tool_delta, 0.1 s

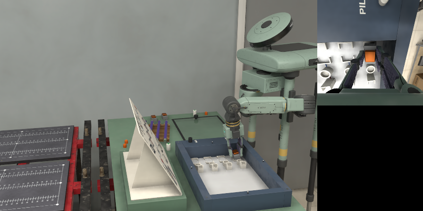R 345 814 1712, 13 99 11, 98 -14 14, 30. Base. Camera 1675, -1 32 95, 100 2 0

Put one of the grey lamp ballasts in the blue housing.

R499501503511492500471 B500500500
